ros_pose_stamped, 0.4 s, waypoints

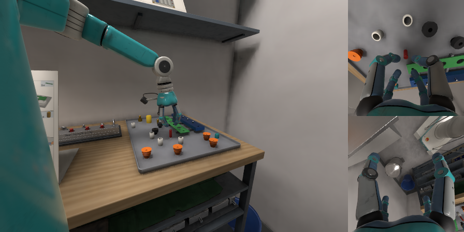R 448 -181 1047, 0 0 -100, 0 100 0, 126, tips 0 -73 123, 72 0 123, 0 72 123, -72 0 123. L 460 480 953, 14 -4 -99, -28 96 -8, 36, tips 0 25 123, 25 0 123, 0 -25 123, -25 0 124. Base. Head 50 15. Camera 137 71 1118, 62 74 -26, 77 -64 0
right_pose: {position: {x: 0.4480, y: -0.1805, z: 1.0469}, orientation: {x: 0.000, y: -1.000, z: 0.000, w: 0.001}}
right_gripper: {position: 0.1261}
right_thumb: {thumb_x: 0.0000, thumb_y: -0.0726, thumb_z: 0.1232}
right_index: {index_x: 0.0724, index_y: 0.0000, index_z: 0.1233}
right_middle: {middle_x: 0.0000, middle_y: 0.0724, middle_z: 0.1233}
right_ring: {ring_x: -0.0724, ring_y: 0.0000, ring_z: 0.1233}
left_pose: {position: {x: 0.4599, y: 0.4796, z: 0.9533}, orientation: {x: -0.144, y: 0.987, z: -0.030, w: 0.065}}
left_gripper: {position: 0.0358}
left_thumb: {thumb_x: 0.0000, thumb_y: 0.0246, thumb_z: 0.1232}
left_index: {index_x: 0.0247, index_y: 0.0000, index_z: 0.1229}
left_middle: {middle_x: 0.0000, middle_y: -0.0246, middle_z: 0.1233}
left_ring: {ring_x: -0.0248, ring_y: 0.0000, ring_z: 0.1235}
base: {forward: 0.0000, left: 0.0000, turn_left: 0.000}
head: {pan: 0.871, tilt: 0.262}

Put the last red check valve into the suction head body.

right_pose: {position: {x: 0.4479, y: -0.1804, z: 1.0469}, orientation: {x: 0.000, y: -1.000, z: 0.000, w: 0.002}}
right_thumb: {thumb_x: 0.0000, thumb_y: -0.0725, thumb_z: 0.1232}
right_index: {index_x: 0.0723, index_y: 0.0000, index_z: 0.1233}
right_middle: {middle_x: 0.0000, middle_y: 0.0723, middle_z: 0.1233}
left_pose: {position: {x: 0.4627, y: 0.4779, z: 0.9533}, orientation: {x: -0.117, y: 0.993, z: -0.002, w: 0.005}}
left_gripper: {position: 0.0364}
left_thumb: {thumb_x: 0.0000, thumb_y: 0.0249, thumb_z: 0.1233}
left_index: {index_x: 0.0244, index_y: 0.0000, index_z: 0.1233}
left_middle: {middle_x: 0.0000, middle_y: -0.0247, middle_z: 0.1234}
left_ring: {ring_x: -0.0249, ring_y: 0.0000, ring_z: 0.1235}
